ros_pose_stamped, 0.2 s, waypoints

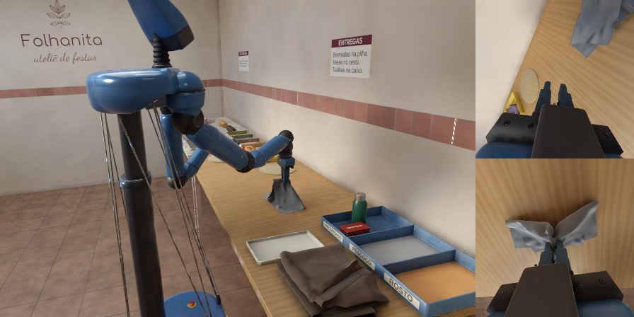R 607 88 129, 1 4 -100, -3 -100 -4, 10. L 474 339 198, 76 -2 -65, -62 -32 -72, 18. Base. Camera -116 -1397 720, 29 92 -28, 95 -31 -4
right_pose: {position: {x: 0.6067, y: 0.0880, z: 0.1289}, orientation: {x: -1.000, y: 0.014, z: -0.004, w: 0.022}}
right_gripper: {position: 0.0102}
left_pose: {position: {x: 0.4736, y: 0.3391, z: 0.1983}, orientation: {x: -0.736, y: 0.531, z: -0.346, w: 0.239}}
left_gripper: {position: 0.0179}
base: {forward: 0.0000, left: 0.0000, turn_left: 0.000}

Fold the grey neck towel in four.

right_pose: {position: {x: 0.6069, y: 0.0883, z: 0.1493}, orientation: {x: -0.999, y: 0.014, z: -0.007, w: 0.040}}
right_gripper: {position: 0.0057}
base: {forward: 0.0000, left: -0.0001, turn_left: 0.000}
